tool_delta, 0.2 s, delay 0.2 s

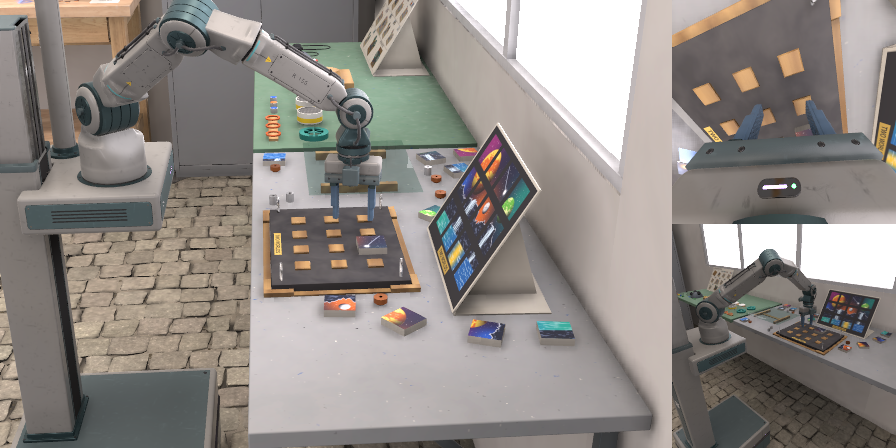R 36 765 1739, 0 100 0, 99 0 -17, 61. Base. Camera 822, 0 41 91, 100 0 0

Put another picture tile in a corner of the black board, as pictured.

R606432498500501538509
